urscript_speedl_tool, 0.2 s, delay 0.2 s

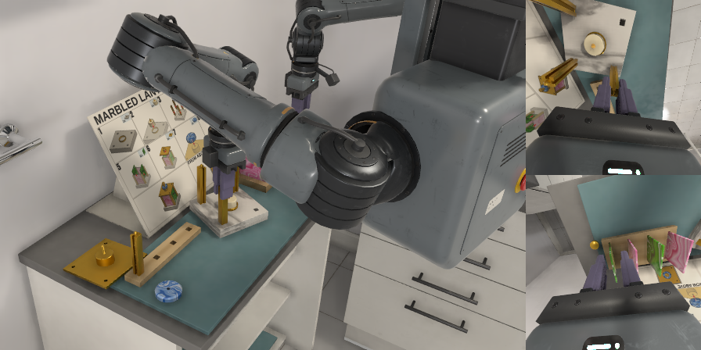R 137 664 1358, 0 100 0, -49 0 -87, 28. L -47 699 1040, 0 100 0, 59 0 -80, 15. Camera 824, 3 53 85, 100 -6 0

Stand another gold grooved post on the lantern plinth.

speedl(in_tool([0.000, 0.000, 0.000, 0.00, 0.00, 0.00]), a=5) # right
rq_move(178) # right
speedl(in_tool([0.000, 0.000, 0.000, 0.00, 0.00, 0.00]), a=5) # left
rq_move(168) # left
